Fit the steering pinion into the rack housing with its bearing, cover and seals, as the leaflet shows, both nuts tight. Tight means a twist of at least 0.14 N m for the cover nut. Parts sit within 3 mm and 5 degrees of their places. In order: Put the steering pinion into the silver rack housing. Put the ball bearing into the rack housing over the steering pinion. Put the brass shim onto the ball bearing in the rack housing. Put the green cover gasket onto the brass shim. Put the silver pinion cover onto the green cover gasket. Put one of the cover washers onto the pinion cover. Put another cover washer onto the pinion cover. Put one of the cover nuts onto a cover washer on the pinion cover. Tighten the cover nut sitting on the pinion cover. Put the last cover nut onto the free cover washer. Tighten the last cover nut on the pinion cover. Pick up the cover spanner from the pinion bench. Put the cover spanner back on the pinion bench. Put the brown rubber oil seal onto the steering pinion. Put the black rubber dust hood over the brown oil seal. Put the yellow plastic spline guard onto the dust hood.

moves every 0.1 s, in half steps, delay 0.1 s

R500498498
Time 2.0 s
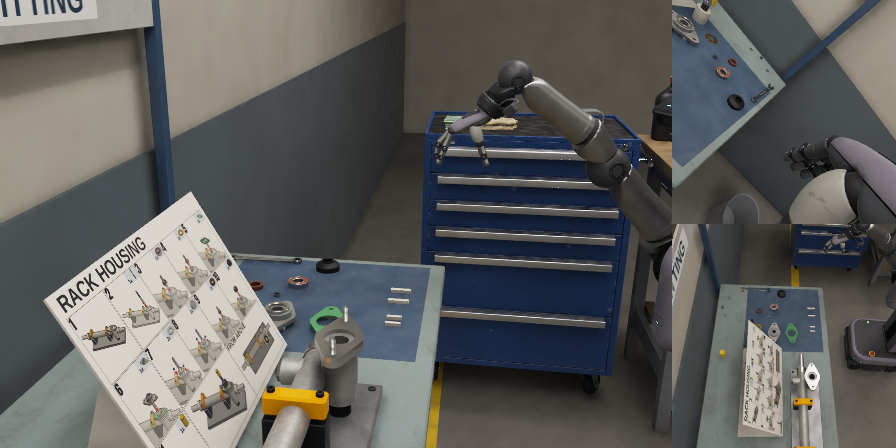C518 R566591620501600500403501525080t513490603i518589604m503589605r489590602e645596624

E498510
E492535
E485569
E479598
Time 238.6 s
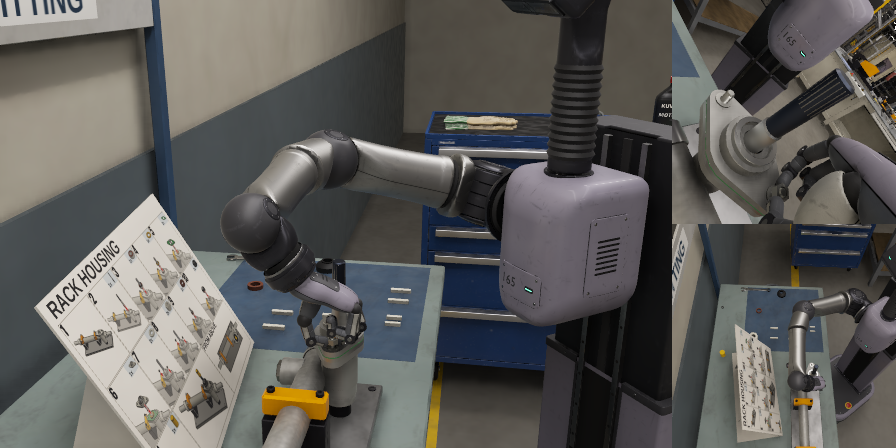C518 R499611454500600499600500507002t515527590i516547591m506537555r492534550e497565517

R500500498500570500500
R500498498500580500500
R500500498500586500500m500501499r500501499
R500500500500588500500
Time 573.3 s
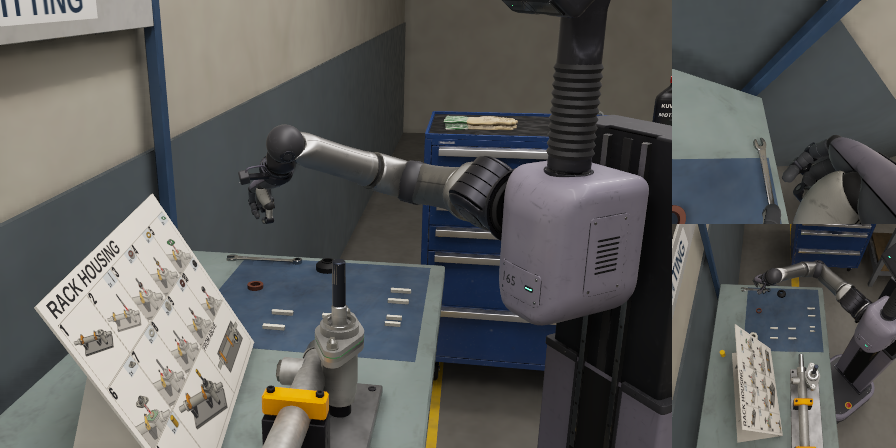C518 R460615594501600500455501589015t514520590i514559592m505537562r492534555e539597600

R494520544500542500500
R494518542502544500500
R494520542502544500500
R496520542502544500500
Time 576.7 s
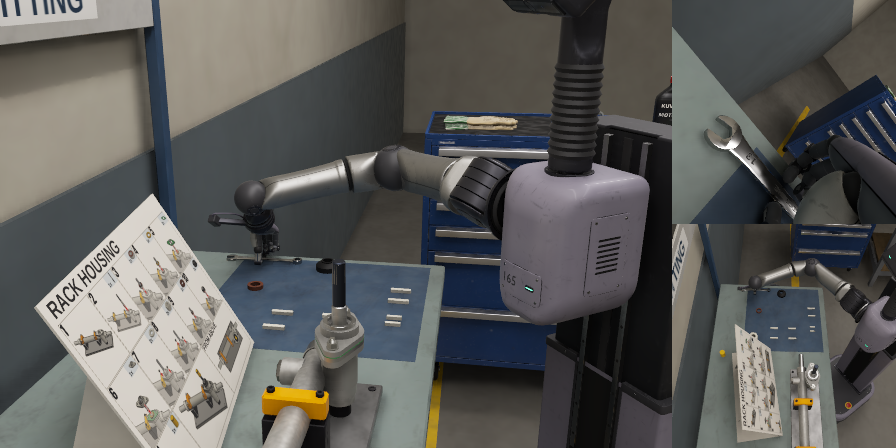C518 R458647620500600499520501598011t514523590i514556591m505537562r492534555e529588597

Ri500496501
Rt500502500i500496501
Ri500496501
Rt500503500i500496501
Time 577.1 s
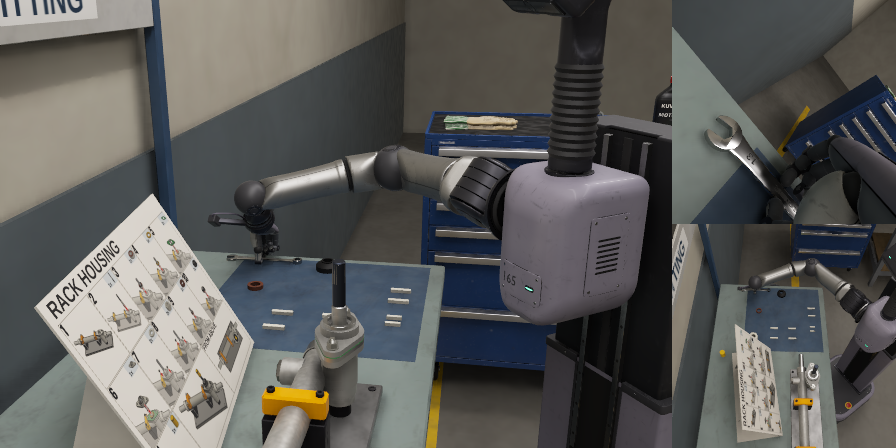C518 R457647620500600499520501598006t514525590i515552591m505537562r492534555e529588597

R500502498i500496501
R500498498t500500499i500499500
R500494498t501502498i501498498m500500498r500500498
R502490498t501503498i501497498m500500497
R502482498t501505498i501495498r500500497
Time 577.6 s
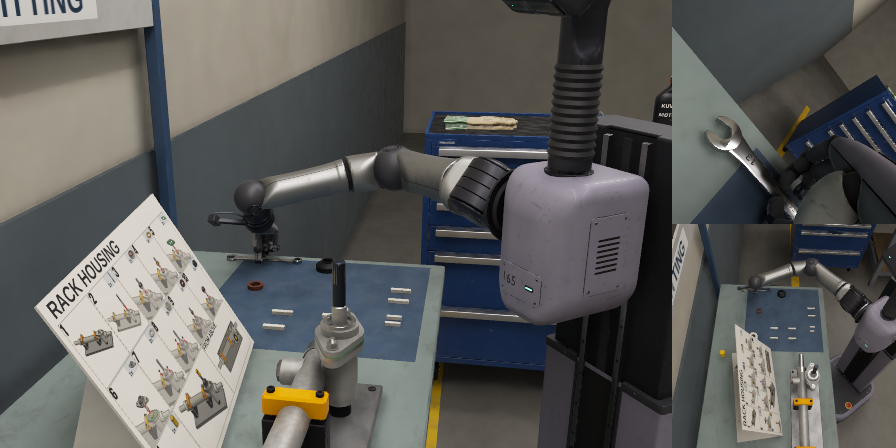C518 R457646620500600499520501598004t514526590i515550591m505537562r492534555e529588597

R502478498t500504499i500496499m500500497
R500476498t500505499r500500498
R500476498i500495498m500500497r500500498
R500476500i501495498r500500498
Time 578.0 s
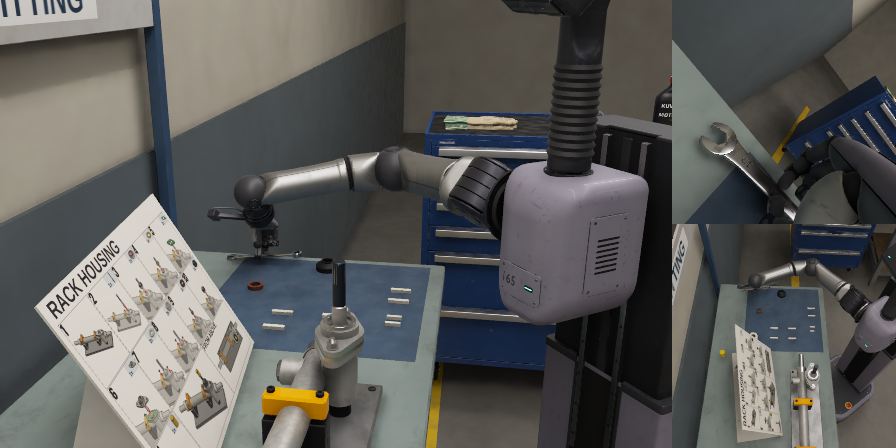C518 R457643620500600499520501598003t514527590i515549591m505537558r492534552e530589597

Rt501505498m500500498r500500498
R502490498m501500498r500500498
R502496498
Rt501506498i501495498m500500498r500501498
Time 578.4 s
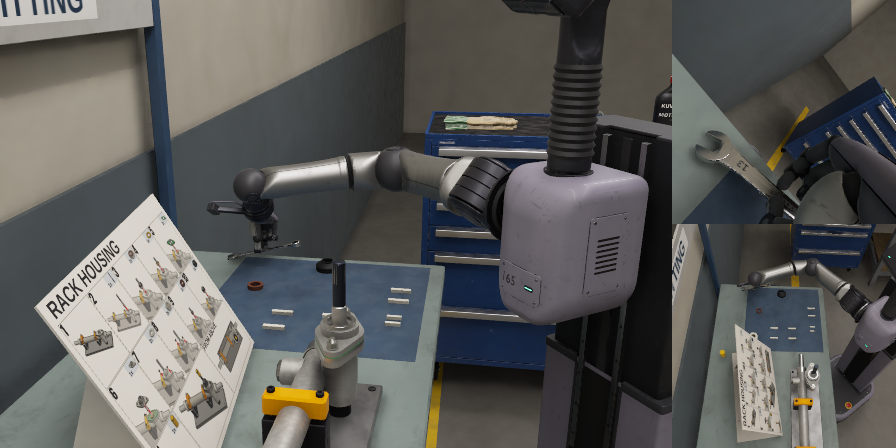C518 R457640620500600499520501598002t515527591i515548592m505537555r492534549e530589597

hold
hold
R502498498501500506500
R504498498503500514500i501495497m500501499r499501499e521528508
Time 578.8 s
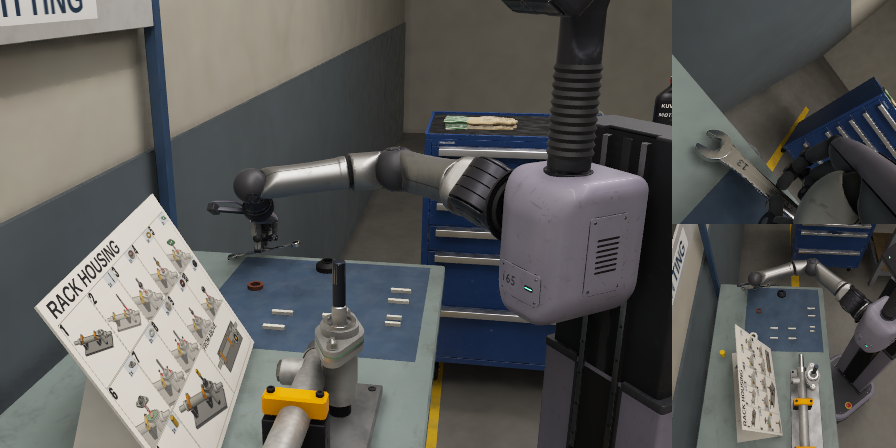C518 R457640620500600499520501598002t515528591i516548592m505537553r492535548e530589597

R504498498504500520500
R504498496504500522500
R504498498506500525500
R504498498506500525500
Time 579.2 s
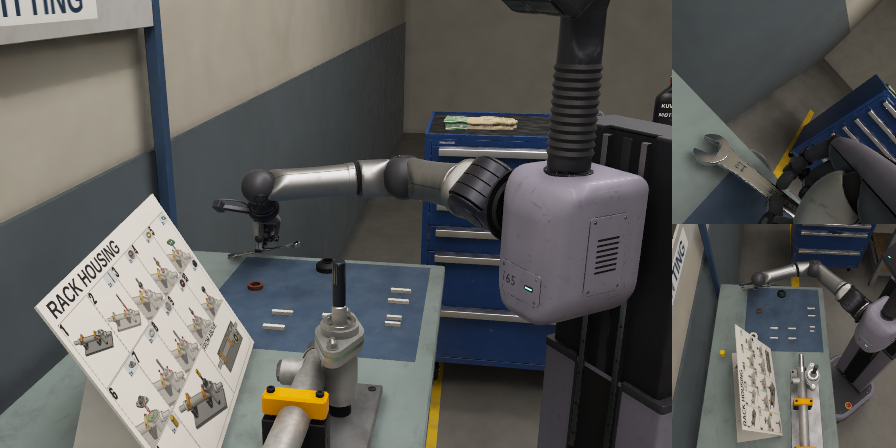C518 R458640620490599501519501598002t515528591i516548592m505538553r491536547e535594599

R502500498506500525500
R502500498504500522500
R502500498504500520500
R502500496504500520500
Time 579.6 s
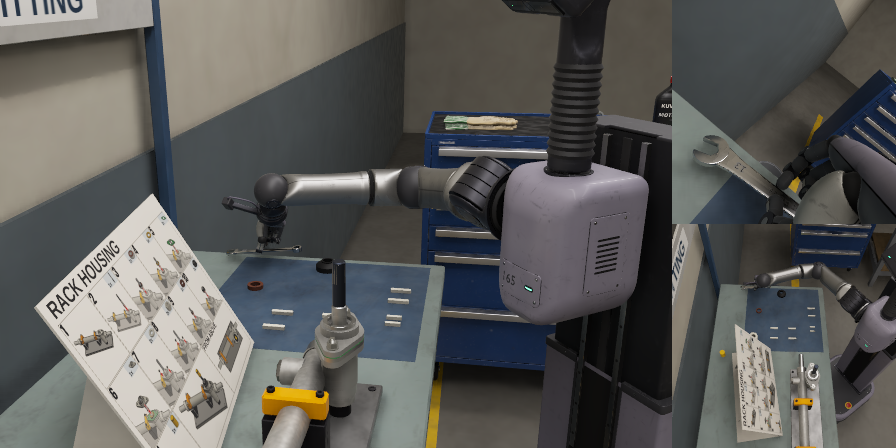C518 R458640620475597504519501598002t515528591i516548592m505538553r491536547e541600600

R502498496504500522500
R502498498504500522500
R502498498504500520500
R502498498505500516500
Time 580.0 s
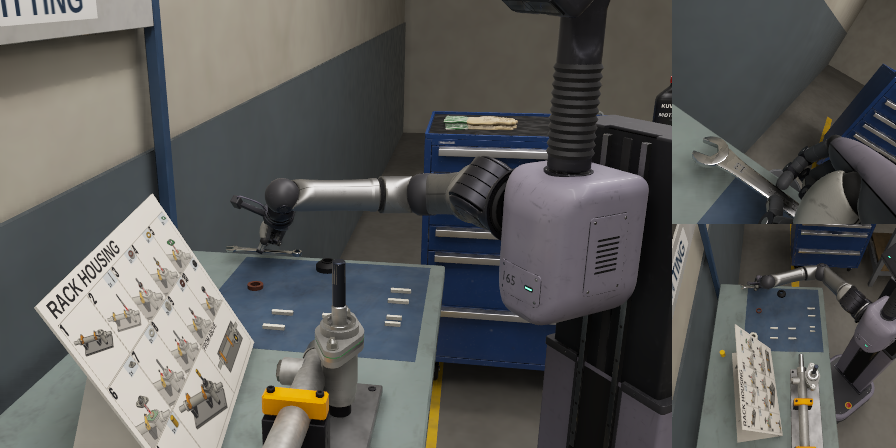C518 R457640620462592506519501598002t515528591i516548592m505538553r491536547e546604600

R502498498503500510500
hold
hold
hold
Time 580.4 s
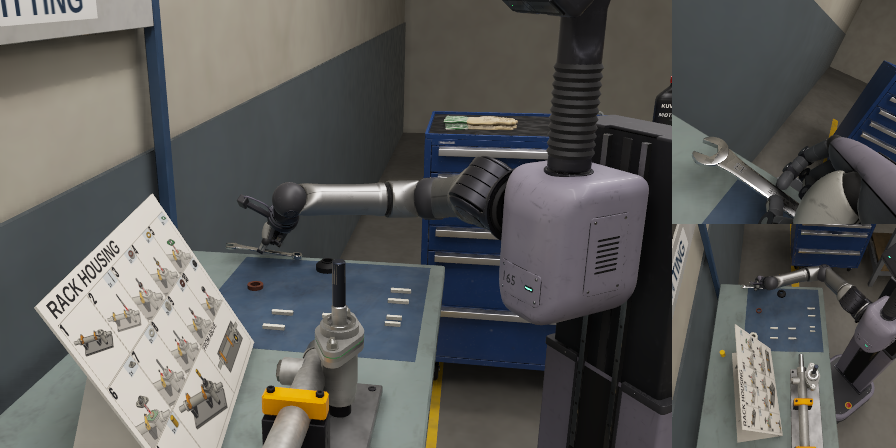C518 R457640620455589508519501598002t515528591i516548592m505538553r491536547e549606600

hold
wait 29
R501494492500496500500
R499492488498492498500
R500486480496488496500
